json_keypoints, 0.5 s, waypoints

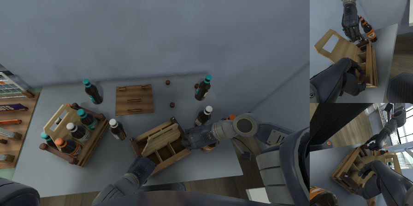R 267 -179 147, 40 11 -91, -36 93 -5, 30, tips 15 24 125, 24 69 125, 6 69 125, -10 40 66, -22 39 60. L 158 15 112, 3 -2 -100, -74 67 -3, 10, tips 10 -29 124, 21 -63 125, 7 -43 71, -10 -41 64, -21 -40 58. Base. Head -6 60. Camera 96 -8 772, 50 -5 -87, -10 -99 0
{"right": {"points": [219.0, -191.9, 255.9, 276.3, -202.2, 148.0, 258.2, -155.8, 145.5], "thumb": [15.0, 24.4, 124.6], "index": [23.6, 69.3, 125.2], "middle": [6.0, 69.1, 125.1], "ring": [-9.6, 40.4, 66.4], "little": [-21.6, 39.0, 59.9]}, "left": {"points": [154.8, 17.8, 232.4, 147.1, 25.3, 111.9, 169.2, 5.4, 113.0], "thumb": [10.1, -28.7, 123.9], "index": [20.7, -63.5, 124.7], "middle": [6.5, -43.5, 71.3], "ring": [-9.7, -41.1, 64.0], "little": [-21.3, -39.7, 58.1]}, "base": [0.0, 0.0, 0.000], "head": [-0.100, 1.050]}

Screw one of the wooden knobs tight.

{"right": {"points": [219.2, -191.6, 255.9, 276.5, -202.1, 148.0, 258.3, -155.6, 145.5], "thumb": [15.2, 24.5, 124.7], "index": [23.6, 68.8, 125.2], "middle": [5.9, 69.1, 125.0], "ring": [-9.7, 40.5, 65.6], "little": [-21.3, 39.1, 59.5]}, "left": {"points": [155.3, 17.9, 232.8, 151.3, 22.0, 112.5, 166.2, 8.7, 113.2], "thumb": [-1.4, -34.1, 124.3], "index": [30.1, -59.3, 124.9], "middle": [6.4, -43.6, 70.7], "ring": [-9.7, -41.1, 63.7], "little": [-21.0, -39.7, 57.7]}, "base": [0.1, 0.0, 0.000], "head": [-0.102, 1.049]}
